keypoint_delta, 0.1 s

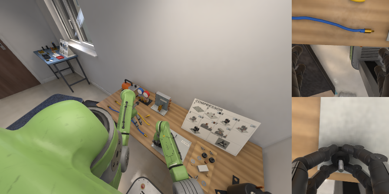R 105 805 302, 0 100 0, 88 0 -48, 5, tips 19 -11 145, 18 10 145, -18 10 145, -18 -10 145. L -106 644 414, 0 100 0, 79 0 -61, 126, tips 18 74 147, 18 -74 147, -18 -74 147, -18 74 147. Base. Camera 825, 0 69 72, 100 0 0

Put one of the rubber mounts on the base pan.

R500500500496500503504500498t500499500i500501500m500501500r500499500 B500500500
